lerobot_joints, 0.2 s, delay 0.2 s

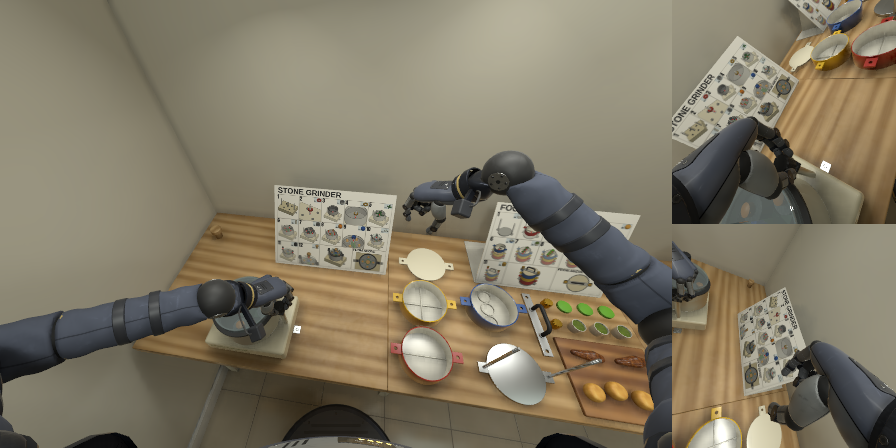R joints 47 51 -42 109 70 -71 -2, 530 -199 377, 0 0 -100, 70 71 0, 27, tips 14 18 124, 15 75 126, 6 44 74, -10 40 66, -22 39 60. L joints 40 57 -81 117 31 -40 32, 404 151 174, -1 0 -100, -73 69 0, 17, tips 15 -32 124, 23 -60 124, 6 -67 125, -10 -43 56, -22 -42 51. Torso joints 921. Base. Head 0 49. Camera 128 0 830, 66 0 -75, 0 -100 0
{"right_j1.pos": 46.9, "right_j2.pos": 51.2, "right_j3.pos": -42.4, "right_j4.pos": 108.8, "right_j5.pos": 69.9, "right_j6.pos": -71.1, "right_j7.pos": -2.2, "right_grip.pos": 28, "right_thumb_x.pos": 14.3, "right_thumb_y.pos": 17.8, "right_thumb_z.pos": 124.0, "right_index_x.pos": 15.0, "right_index_y.pos": 75.4, "right_index_z.pos": 125.6, "right_middle_x.pos": 6.1, "right_middle_y.pos": 43.5, "right_middle_z.pos": 74.2, "right_ring_x.pos": -9.8, "right_ring_y.pos": 40.2, "right_ring_z.pos": 65.6, "right_little_x.pos": -21.5, "right_little_y.pos": 39.5, "right_little_z.pos": 59.7, "left_j1.pos": 39.7, "left_j2.pos": 56.8, "left_j3.pos": -81.1, "left_j4.pos": 116.8, "left_j5.pos": 31.0, "left_j6.pos": -39.7, "left_j7.pos": 31.7, "left_grip.pos": 17, "left_thumb_x.pos": 14.6, "left_thumb_y.pos": -31.7, "left_thumb_z.pos": 123.6, "left_index_x.pos": 23.2, "left_index_y.pos": -60.4, "left_index_z.pos": 124.2, "left_middle_x.pos": 6.2, "left_middle_y.pos": -66.6, "left_middle_z.pos": 124.8, "left_ring_x.pos": -10.4, "left_ring_y.pos": -42.6, "left_ring_z.pos": 55.9, "left_little_x.pos": -21.9, "left_little_y.pos": -42.0, "left_little_z.pos": 51.2, "t1.pos": 921.1, "forward.pos": 0.0, "left.pos": 0.0, "turn_left.pos": 0.0, "pan.pos": 0.1, "tilt.pos": 48.7}

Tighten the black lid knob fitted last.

{"right_j1.pos": 46.9, "right_j2.pos": 51.1, "right_j3.pos": -42.4, "right_j4.pos": 108.7, "right_j5.pos": 69.9, "right_j6.pos": -71.1, "right_j7.pos": -2.2, "right_grip.pos": 28, "right_thumb_x.pos": 13.6, "right_thumb_y.pos": 17.0, "right_thumb_z.pos": 124.0, "right_index_x.pos": 14.9, "right_index_y.pos": 75.1, "right_index_z.pos": 125.6, "right_middle_x.pos": 6.0, "right_middle_y.pos": 43.7, "right_middle_z.pos": 74.4, "right_ring_x.pos": -9.8, "right_ring_y.pos": 40.0, "right_ring_z.pos": 65.3, "right_little_x.pos": -21.8, "right_little_y.pos": 39.6, "right_little_z.pos": 59.1, "left_j1.pos": 40.1, "left_j2.pos": 56.8, "left_j3.pos": -81.3, "left_j4.pos": 116.6, "left_j5.pos": 31.7, "left_j6.pos": -39.5, "left_j7.pos": 31.0, "left_grip.pos": 23, "left_thumb_x.pos": 14.3, "left_thumb_y.pos": -28.2, "left_thumb_z.pos": 124.1, "left_index_x.pos": 23.5, "left_index_y.pos": -64.0, "left_index_z.pos": 124.7, "left_middle_x.pos": 6.1, "left_middle_y.pos": -70.0, "left_middle_z.pos": 125.3, "left_ring_x.pos": -10.6, "left_ring_y.pos": -42.9, "left_ring_z.pos": 55.5, "left_little_x.pos": -21.5, "left_little_y.pos": -41.9, "left_little_z.pos": 51.2, "t1.pos": 921.1, "forward.pos": 0.0, "left.pos": 0.0, "turn_left.pos": 0.0, "pan.pos": -0.1, "tilt.pos": 48.6}
